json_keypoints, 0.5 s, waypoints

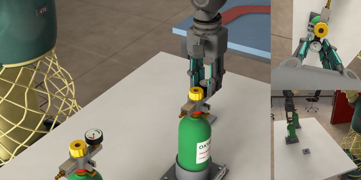R 918 -199 279, 3 0 -100, -99 14 -3, 35. Camera 1220 -978 820, -45 70 -56, 85 52 -5
{"arm": {"points": [915.1, -199.1, 399.1, 945.3, -202.9, 279.8, 891.0, -195.0, 278.5]}}

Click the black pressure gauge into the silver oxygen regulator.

{"arm": {"points": [914.6, -198.6, 400.7, 958.8, -204.4, 281.8, 876.7, -192.5, 279.7]}}
